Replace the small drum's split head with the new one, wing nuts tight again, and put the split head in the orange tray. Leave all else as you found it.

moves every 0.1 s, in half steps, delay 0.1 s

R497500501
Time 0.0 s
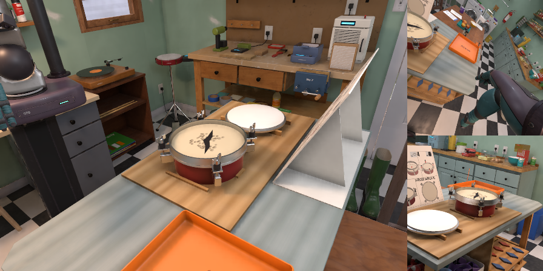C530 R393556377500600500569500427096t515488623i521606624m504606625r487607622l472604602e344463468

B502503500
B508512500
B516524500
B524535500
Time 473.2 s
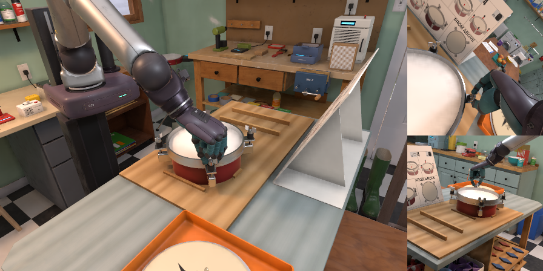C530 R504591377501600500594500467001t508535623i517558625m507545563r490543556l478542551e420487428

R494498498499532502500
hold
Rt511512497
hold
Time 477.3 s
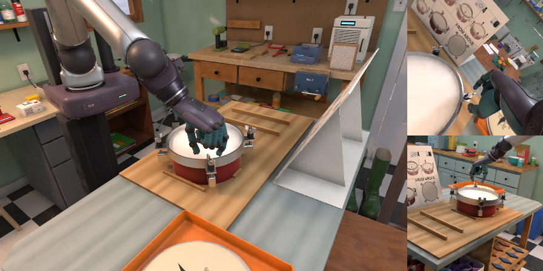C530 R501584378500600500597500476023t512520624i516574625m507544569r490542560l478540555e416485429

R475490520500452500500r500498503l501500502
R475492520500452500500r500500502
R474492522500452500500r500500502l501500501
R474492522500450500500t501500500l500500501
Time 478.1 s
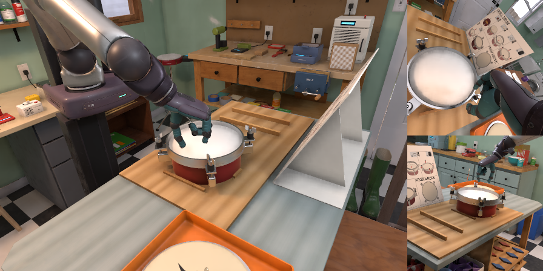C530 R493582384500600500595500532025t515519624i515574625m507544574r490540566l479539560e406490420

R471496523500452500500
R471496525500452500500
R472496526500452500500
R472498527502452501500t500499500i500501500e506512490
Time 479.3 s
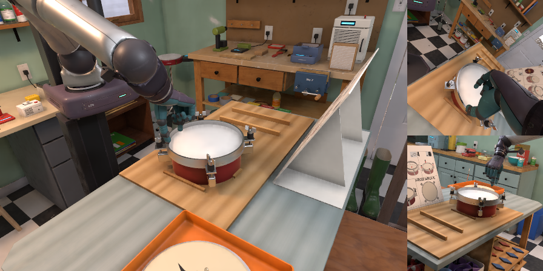C530 R480581395501600500539500592030t515516624i515578625m507544574r490540566l479539560e406496414

R475502520500452500500
R472502521500452500500t500498500i500503500
R472502521499450502500
R472504521499450502500t501497500i500503500
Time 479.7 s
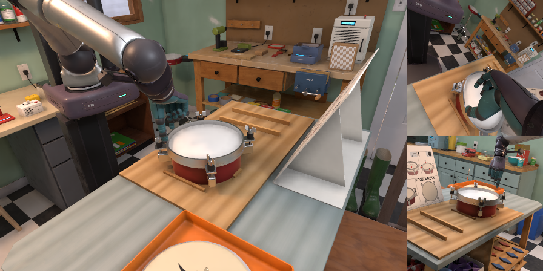C530 R476582398501600500512500599033t515514624i515580625m507544574r490540566l479539560e407497414

R474504522500452500500
R474504522502452501500t500497500i500502500
R474504522500452500500
R476504523499452502500i500501500
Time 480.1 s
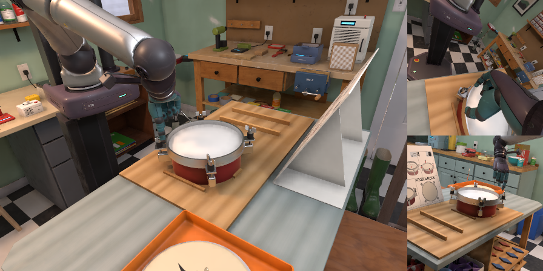C530 R472583401501600500484500599037t515511624i515583625m507544574r490540566l479539560e409498414

R479504520499460502500i500501500
R483502515500470500500
R488500508500482500500
hold
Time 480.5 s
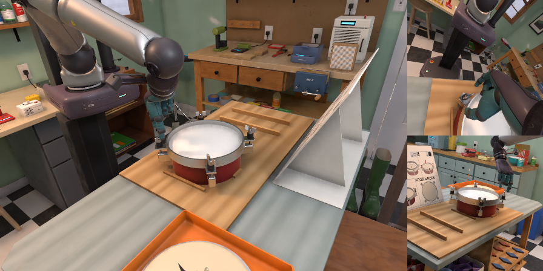C530 R469584404500600500461500592039t515510624i515584625m507544574r490540566l479539560e410497415

hold
hold
R499512502t500506500i500494500
R499524502t500512500i500488500
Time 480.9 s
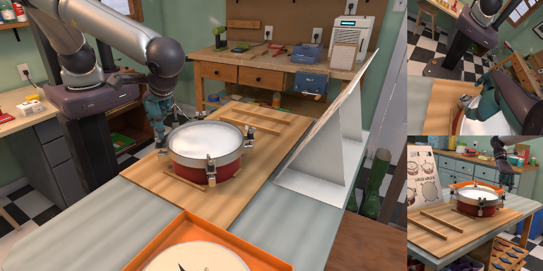C530 R468583405501600500457500590039t515509624i515584625m507544574r490540566l479539560e410497415

R497530503t500512500i500488500
R497526503t500510500i500488500
R497520503500502500500t500508500i500496500
R499516502500506500500t500508500i500496500
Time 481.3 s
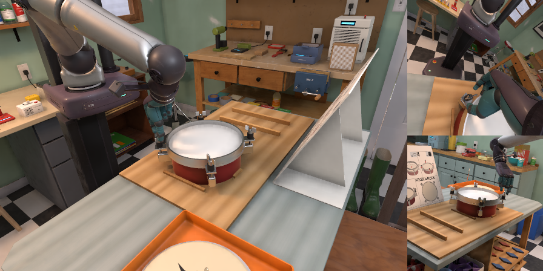C530 R468588405500600500457500590021t515522624i515571625m507544574r490540566l479539560e411498414

R500512500500510500500t500507500i500496500
R500510500500516500500t500503500
R498506499500530500500t500503500i500495500
R497502501500548500500t500501500i500498500
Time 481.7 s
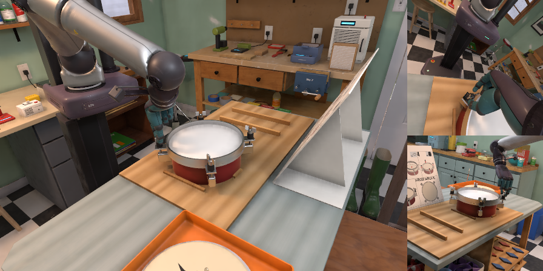C530 R468590405500600500462500592010t515530624i515566625m507544574r490540566l479539560e411499413

R497498501500560500500t501506498i501494498m499500499r500500499l500500498
R497498503500564500500t500501500i500498500m499500500r500500501l501500500
R497498503501566498500t501506499i501494499m500500499r500500499l500500499
R497498501501566498500t502510497i501490497m500500497r500500497l501500497
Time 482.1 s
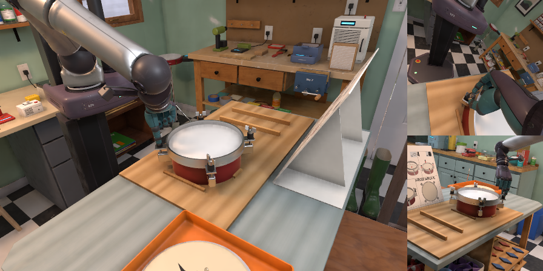C530 R468591405500600500491500600006t514531624i516562625m506544573r490540565l479539559e406497413

R497498501501566498500t502513496i501488496l501500497
R497498501500566500500t502510497i501491497m500500497r500500497
R497498501500568500500t503509498m500500497r500500497l500500498
R497498501500568500500m500500497l500500498
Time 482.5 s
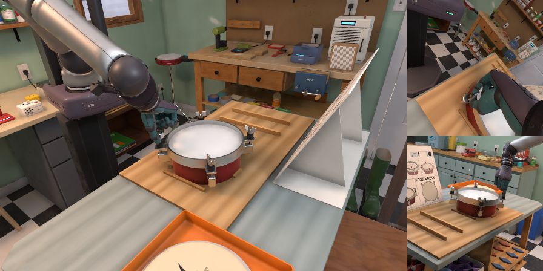C530 R468591405500600500528500596002t513534623i516559624m506544570r490540562l479539556e399493416

R497498501500566500500t504508498i501492498m500500497r500500497l500500498
R497498501501566498500t504506499i501494499m500500497r500501497l500501498
R497498501501566498500t504504499i500496499m500500497l500501498
R497498501498564499500t504503500i500497499l500501499
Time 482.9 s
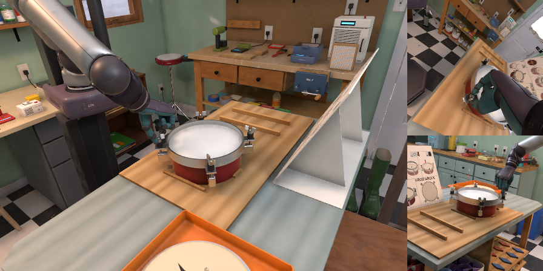C530 R468591405500600500562500578003t512534623i516559625m506544567r490540559l479540554e394488420

R496498500498552499500t504503500m500500501r499501501l500501500
R497498501498540499500t504502500i500498500m500500502r499501502l500500502
R496500499500530500500m500500503r500500503
R498500499500524500500t505501500i500498500m500500503r500499503l501499503
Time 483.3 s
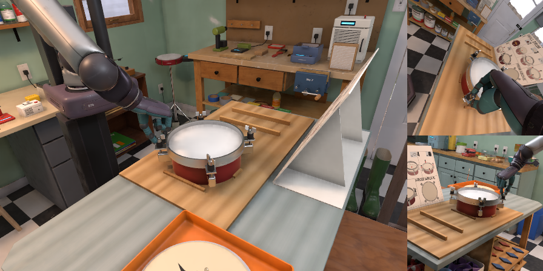C530 R468591405500600500584500555003t511534624i516560625m506544566r490541559l478541553e390483426

R498500499500522500500m500500503
R498500499500522500500m500500503r500500502l500499502
R498500499500524500500t505500500i499501499r500500502
R498500499500524500500m500500502l500500501
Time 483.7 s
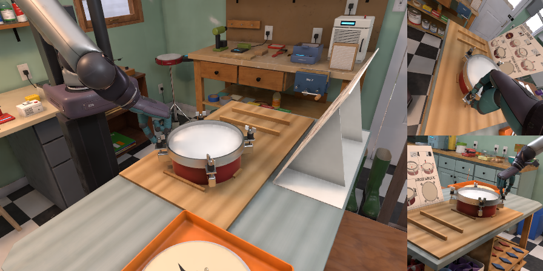C530 R468591405500600500590500543004t510533624i517560626m506544570r490541562l479540556e390482428

R497498501500500500500i499501500
Rr500500501l501500501
hold
hold
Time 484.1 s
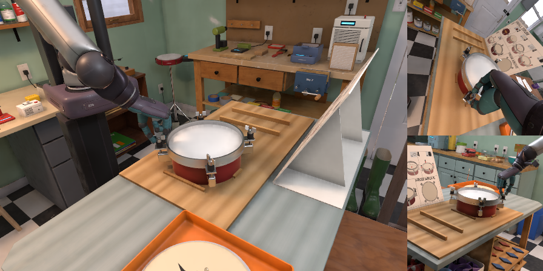C530 R468591405500600501592500539004t511533624i516561625m506544572r490541564l479539557e390481428

hold
R499500502500502500500t504502501i499498500m500500501
R499500502500514500500t504506500i500494499
R499500502500528500500t505510498i501490497m500500498r500500498l500501498
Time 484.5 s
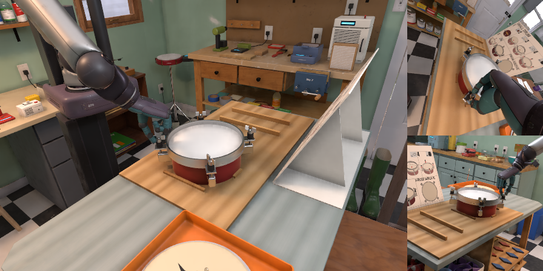C530 R468591405500600501592500540004t511533624i516560625m506544572r490541564l479539558e390481428

R497500501500538500500t506514496i502487496m500500497r500500497
R498498499500542500500t506514496m500500497l501500498
R498498499500542500500i501487496m500500497r500500497l500500498
R498500499498544499500t508513496m500500497l500500498
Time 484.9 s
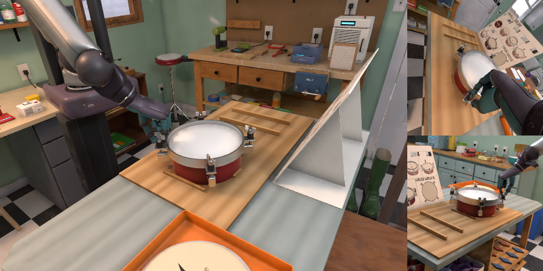C530 R468591405500600501598500521001t508535624i517558625m507544569r490541562l479540556e389479431

R497498501498544499500
R497498501498544499500t509514496m500500497r500501497l500501498
R496498499499544502500
R496498499499544502500
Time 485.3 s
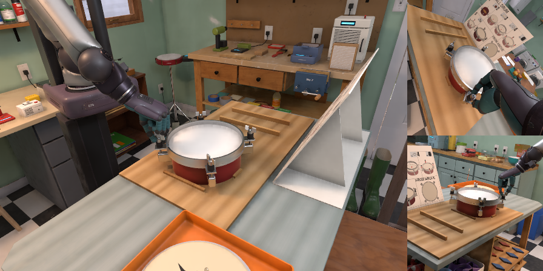C530 R468591406501600501600500497001t506535623i517558625m507544566r490541558l478541553e389476436

R496498499499544502500t511513497m500501498r500501498l500501498
R494498498498542499500
R494498498498536499500
R494498498498528499500
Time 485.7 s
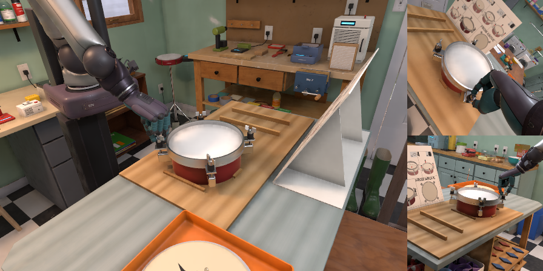C530 R468591406500600501597500474001t506535623i517558625m507545564r490542556l478542551e391473440

R494498498499520502500
R494498498499518502500
R494498498499516502500
R494498498497518501500
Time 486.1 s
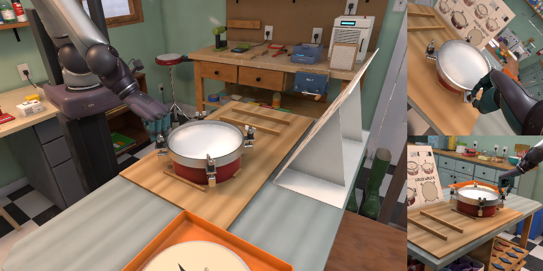C530 R469591406500600501593500463001t505536623i517558625m507545564r490542556l478542551e393472443

R494498498498518499500t513513497i501487495m500500499r499501500
R494498498498518499500
R493498497500516500500
R493498497499516502500
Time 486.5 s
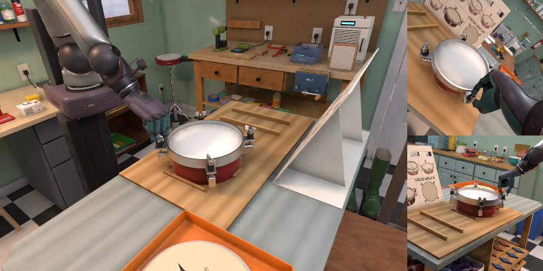C530 R469591406501600501590500456000t505536623i517558625m507545563r490543556l478542551e394471445

R494500498499516502500t515512497
R494500498499518502500
R493500497498516499500
R493500497498514499500
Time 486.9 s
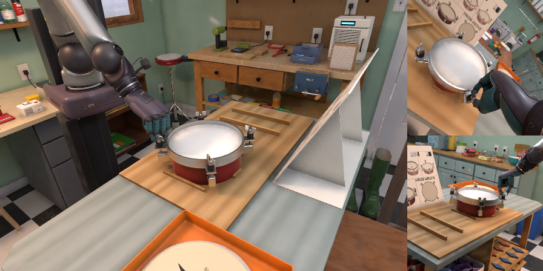C530 R469590406500600501586501449000t505537622i517558625m507545563r489543556l478542551e397470448

hold
R492500499499510502500
R492500499499510502500
R494500500500512500500
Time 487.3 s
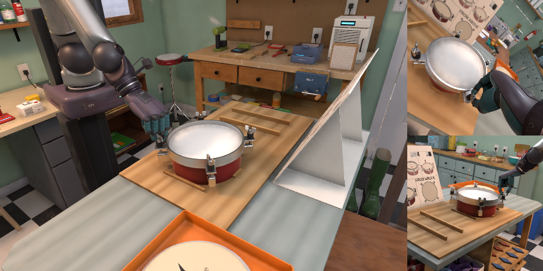C530 R468590405500600501583500445000t507537623i517558625m507545563r489543556l478542551e398470449

R494500500500514500500
R494500500498518499500
hold
hold
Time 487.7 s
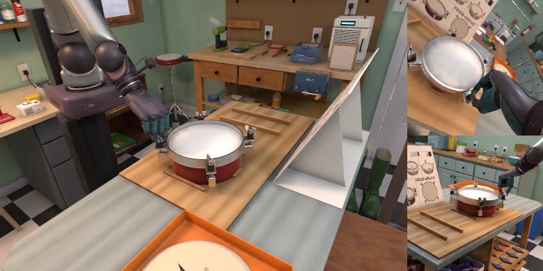C530 R469590405500600501579500439000t507537623i517558625m507545563r489543556l478542551e401469451

hold
hold
R496498500500500500500t514511497
hold
hold
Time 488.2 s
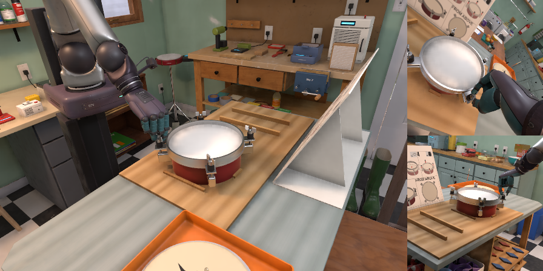C530 R469590405501600501578500438000t507537623i517558625m507545563r489543556l478542551e401469452

hold
R496500500499488502500t509507499i501492497
R494500500499476502500t501501500i500499500
R494496500500464500500t500498500i500502500
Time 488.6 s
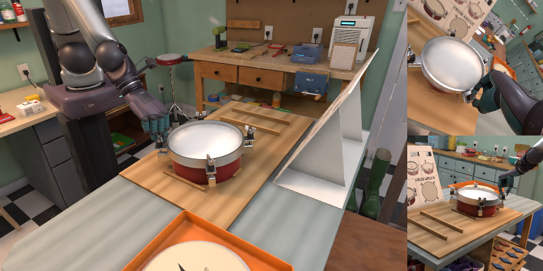C530 R469590405500600501580500441000t507536623i517558625m507545563r489543556l478542551e401469452

R494490500500460500500t500499500i500501500
R493472501498460499500t500497500i499502500
R491452505498462499500t500499500i500499500
R478428517498468499500t502489500i499509499m500499503r500499502l500499502
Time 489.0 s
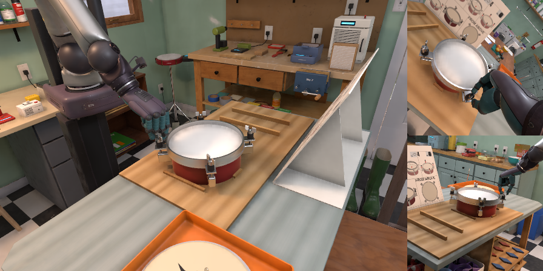C530 R468588405500600500591500459004t507534623i517562626m507545563r489543556l478542551e395470447

R465414527498474499500t504494501i498506499m500499505r500497503l500498504
R451404536500476500500t506484501i499516499m500500506r500498506l500499503
R444402542500478500500t505494501i499504500m500500506r500499505l501499505
R447410541502480501500t504485500i500513500m500500506r501499504
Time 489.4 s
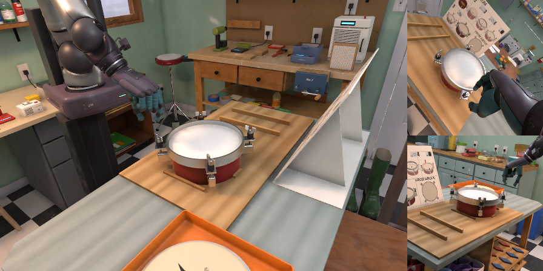C530 R462574409500600499596500474021t512522624i515573625m507544568r490540561l478540554e390466461

R455422538502484501500t502495500i500503500r501499503l501499504
R469442529502488501500t501485500i500514500m500500503r500500502
R479460520502490501500t501477500i500522500r500500502
R487478510t500475499i500523499r500501501l500500501
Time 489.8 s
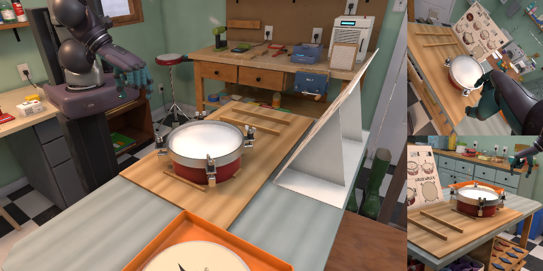C530 R455562415500600499598500482040t515509625i515585626m507544574r490540565l479539559e392463481

Ri500515497r500501501
hold
hold
hold
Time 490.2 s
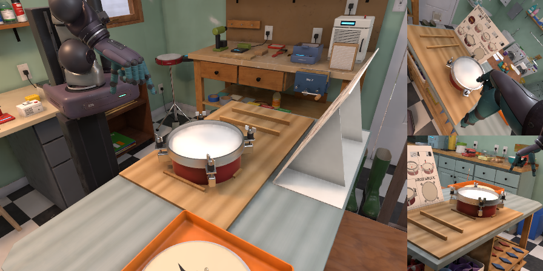C530 R454560416500600500599500484069t515488623i515602625m507544574r490541566l478539560e393463485

hold
hold
hold
hold
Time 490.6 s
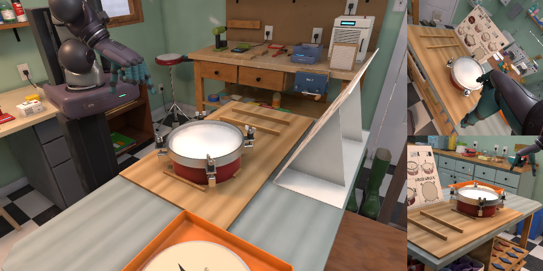C530 R454560416500600500599500484069t514488623i515601625m507544574r490541566l478539560e393463484

hold
hold
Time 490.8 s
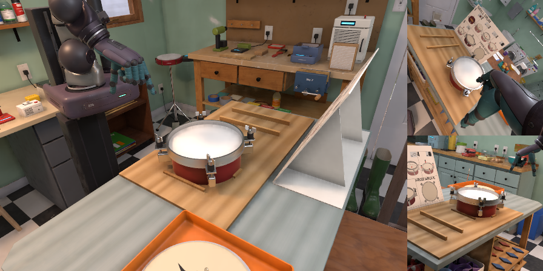C530 R454560416500600500599500484069t514488623i515601625m507544574r490541566l478539560e393463484

hold
hold
hold
hold
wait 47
done
